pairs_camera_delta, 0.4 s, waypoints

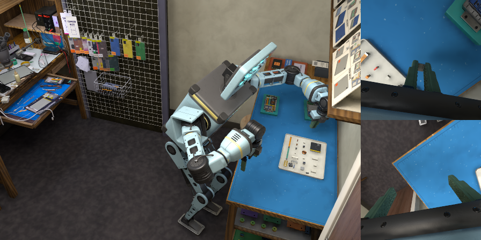R 336 201 1730, 0 76 65, 61 -51 60, 110. L 802 35 2146, -13 65 75, 97 -9 24, 13. Base. Camera 2329, 0 -76 -65

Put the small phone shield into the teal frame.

R: position x=+0 y=+0 z=+0 | L: position x=+45 y=-73 z=+90 rotation rx=-9.2 ry=+22.1 rz=+12.6 grip=-3 | base forward=+0 left=+0 turn_left=+0.0
